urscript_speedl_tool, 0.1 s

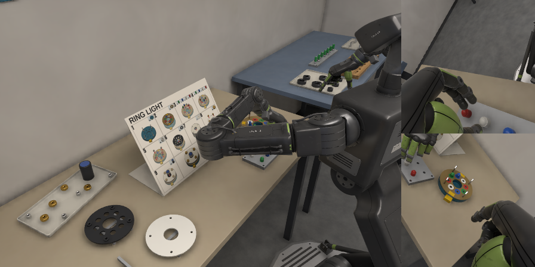R 555 575 1176, -1 100 -1, -98 -1 22, 72, tips 15 -12 123, 15 105 124, 7 44 75, -10 40 66, -21 39 60. L 282 703 1007, 0 100 0, -99 0 -15, 29, tips 15 -25 125, 24 -69 126, 6 -69 126, -10 -40 66, -21 -39 59. Base. Camera 1614, -1 55 83, 100 2 0

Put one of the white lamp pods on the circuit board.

speedl(in_tool([0.000, 0.000, 0.000, 0.00, 0.00, 0.00]), a=5) # right
rq_move(65) # right
set_thumb([0.000, 0.000, 0.000]) # right
set_index([0.000, 0.000, 0.000]) # right
set_middle([0.000, 0.000, 0.000]) # right
set_ring([0.000, 0.000, 0.000]) # right
set_little([0.000, 0.000, 0.000]) # right
speedl(in_tool([0.000, 0.011, 0.034, 0.00, 0.00, 0.00]), a=5) # left
rq_move(178) # left
set_thumb([0.000, 0.000, 0.000]) # left
set_index([0.000, 0.000, 0.000]) # left
set_middle([0.000, 0.000, 0.000]) # left
set_ring([0.000, 0.000, 0.000]) # left
set_little([0.000, 0.000, 0.000]) # left
set_base([0.000, 0.000, 0.00])
